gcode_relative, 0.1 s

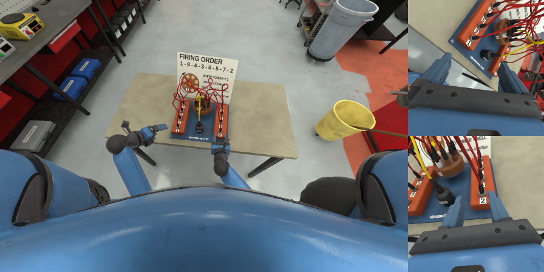R 445 -90 129, 91 -4 -42, -5 -100 -1, 49. L 430 235 215, 62 -35 -70, 28 -74 61, 94. Base. Head 0 63. Camera 92 -1 832, 45 0 -89, 0 -100 0

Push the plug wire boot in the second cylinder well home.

T1 G91 G1 X7.8 Y-3.6 Z-6.6 A-0.2 B0.2 C0.6 S22.5
